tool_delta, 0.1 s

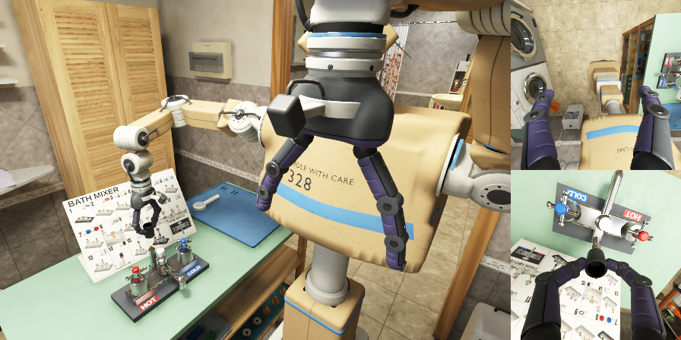R -344 550 767, 0 100 0, -40 0 -91, 24, tips 0 -20 145, 0 20 145. L 70 168 244, -1 100 -1, -77 0 63, 126, tips 0 75 146, 0 -74 147. Base. Camera 759, 0 40 91, 100 -1 0

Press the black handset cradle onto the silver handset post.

R500503509500500500485t500526487i500462479 L499500499 B500500500
